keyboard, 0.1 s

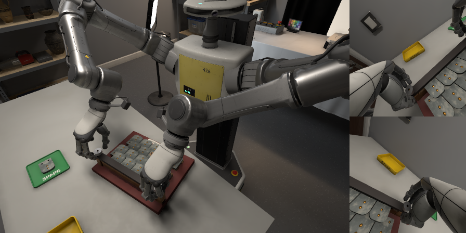R -273 504 440, 1 100 1, -65 1 -76, 32, tips 15 27 134, 26 75 136, 7 74 135, -11 43 71. L -62 503 302, 2 100 0, 65 -1 76, 32, tips 15 -27 134, 25 -75 135, 7 -75 135, -11 -44 71. Base. Camera 589, -2 64 77, 100 4 0

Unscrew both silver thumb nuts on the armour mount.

R> e9 L> d1 e9
